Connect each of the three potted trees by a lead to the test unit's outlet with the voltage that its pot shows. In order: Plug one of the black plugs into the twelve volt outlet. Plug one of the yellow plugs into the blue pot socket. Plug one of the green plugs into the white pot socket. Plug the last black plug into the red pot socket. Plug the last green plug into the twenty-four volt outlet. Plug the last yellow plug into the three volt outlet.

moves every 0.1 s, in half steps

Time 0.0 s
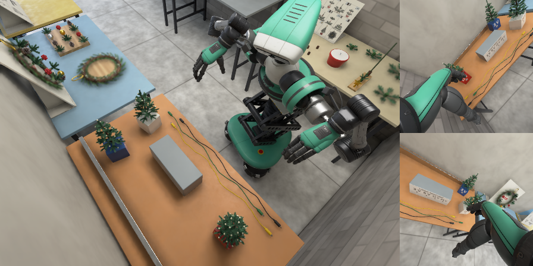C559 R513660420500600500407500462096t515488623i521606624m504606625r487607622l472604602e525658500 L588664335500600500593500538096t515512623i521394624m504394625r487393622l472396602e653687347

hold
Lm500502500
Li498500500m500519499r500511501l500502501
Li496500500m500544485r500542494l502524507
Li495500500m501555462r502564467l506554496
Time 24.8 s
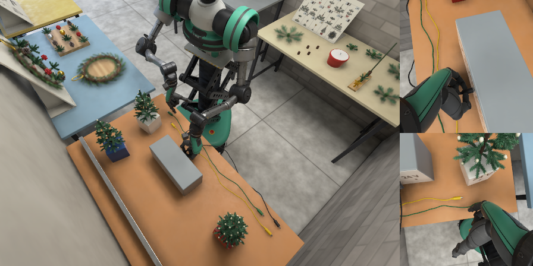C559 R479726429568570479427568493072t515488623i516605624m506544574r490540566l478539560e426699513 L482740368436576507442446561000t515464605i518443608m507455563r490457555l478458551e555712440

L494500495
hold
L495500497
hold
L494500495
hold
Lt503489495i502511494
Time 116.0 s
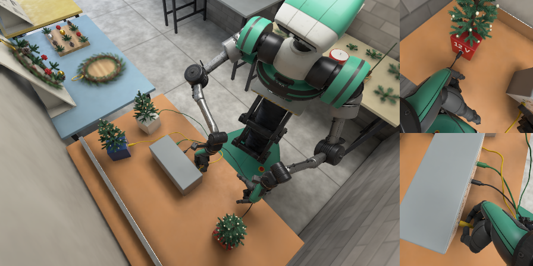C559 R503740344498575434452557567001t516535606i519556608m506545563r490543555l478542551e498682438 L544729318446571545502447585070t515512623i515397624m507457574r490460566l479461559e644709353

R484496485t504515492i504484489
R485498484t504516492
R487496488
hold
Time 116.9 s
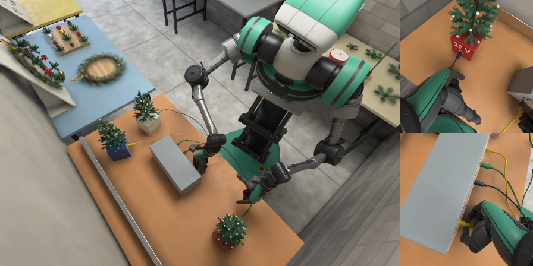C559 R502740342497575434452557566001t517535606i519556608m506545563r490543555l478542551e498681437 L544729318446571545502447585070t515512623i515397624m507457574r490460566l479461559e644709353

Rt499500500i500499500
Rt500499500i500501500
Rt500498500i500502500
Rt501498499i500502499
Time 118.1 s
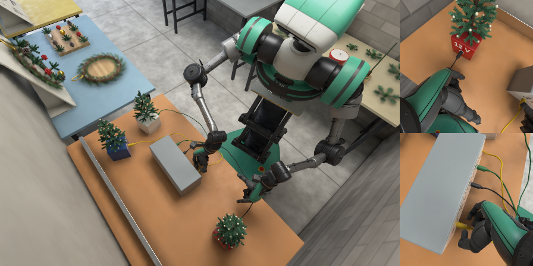C559 R503738345498575434451557566015t517526606i517567608m506544573r490541563l478540557e497681440 L545728319446572545501448585070t515512623i515397624m507457574r490460566l479461559e645709353

R521458546503486500500r500500502 L510486510494504498500
R515448544504476501500r500500502l501500501 L510482510494506498500
R504444535505470504500r500500502 L513482510493506500500
R495444526505466504500 L516480512493506500500e520494493
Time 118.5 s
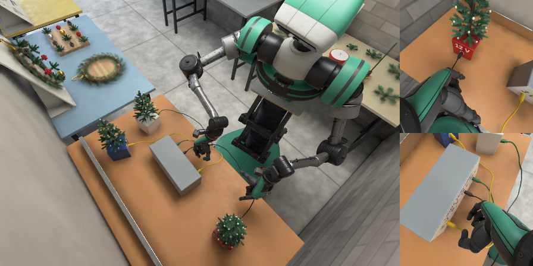C559 R505728353506576436441555559014t517526606i517567608m506544574r490540565l479540559e492676448 L547725321448574543504452588070t515512623i515397624m507457574r490460566l479461559e647709353

R492444521503464502500l500499501 L516478515493506500500
R493446520503464502500 L518474516491506498500
R496448519505464504500 L520474517491506498500
R496448519505464504500 L520474517491506498500
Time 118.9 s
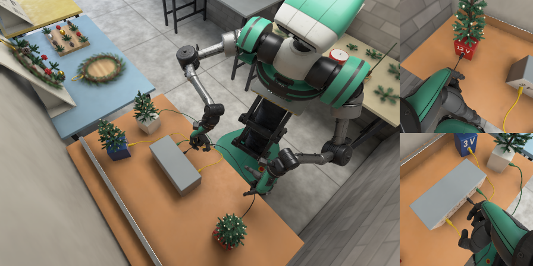C559 R504715358523579443424551540014t517526606i517567608m506544574r490540566l479539560e488669456 L552719325451578540508459591070t515512623i515397624m507457574r490460566l479461559e651708352

R497448520503464502500 L518474516491506498500
R498444523502464504500 L516476515493506500500
R498438526504464505500 L514480515493506500500
R498436523504466505500 L510482513493506500500
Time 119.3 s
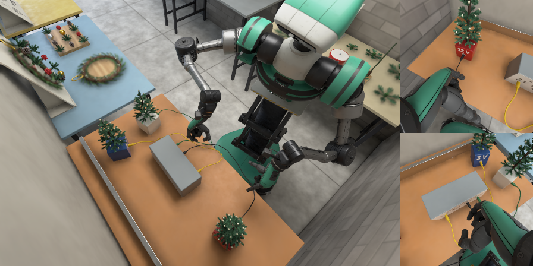C559 R504703364534581452414548519014t517526606i517567608m506544574r490540566l479539560e486663463 L555714328453581537511464593070t515512623i515397624m507457574r490460566l479461559e654707351

R497440520502472504500 L512484511496504499500
R496456515502482501500 L510488507497502500500
hold
R499496502
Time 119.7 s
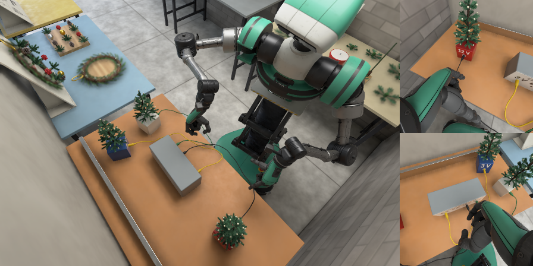C559 R503695367538582457412546510014t517526606i517567608m506544574r490540566l479539560e486659466 L556712329454581536513466593070t515512623i515397624m507457574r490460566l479461559e656706351

R500500500500500500500
hold
hold
hold
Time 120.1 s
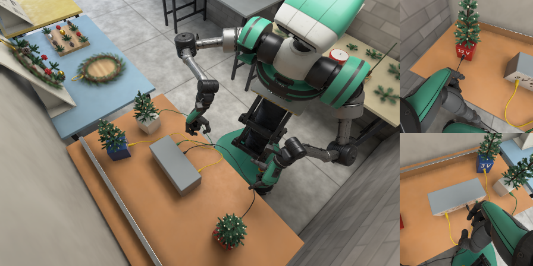C559 R503695367538582457412546509014t517526606i517567608m506544574r490540566l479539560e486659466 L556712329454581536513466593070t515512623i515397624m507457574r490460566l479461559e656706351

hold
hold
hold
hold
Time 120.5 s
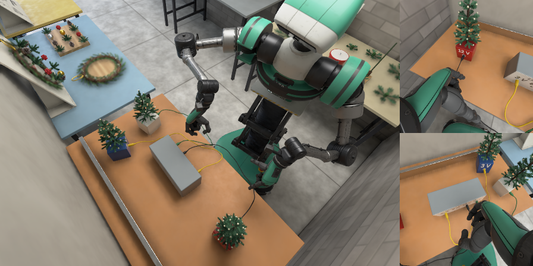C559 R503695367538582457412546510014t517526606i517567608m506544574r490540566l479539560e486659466 L556712329454581536513466593070t515512623i515397624m507457574r490460566l479461559e656706351

done
